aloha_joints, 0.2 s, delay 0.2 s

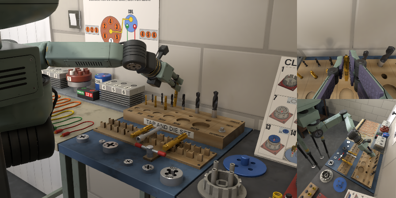R joints -71 103 81 123 128 59 -69, 828 46 147, 86 -1 -51, -2 -100 0, 11. Torso joints 618. Base. Camera -40 -521 416, 75 59 -30, 62 -78 1
[-1.231, 1.793, 1.417, 2.149, 2.232, 1.024, -1.198, 0.09, 0.618, 0.000, 0.000, 0.000]

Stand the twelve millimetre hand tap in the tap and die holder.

[-1.246, 1.656, 1.500, 2.224, 2.593, 1.012, -1.322, 0.00, 0.618, 0.000, 0.000, 0.000]
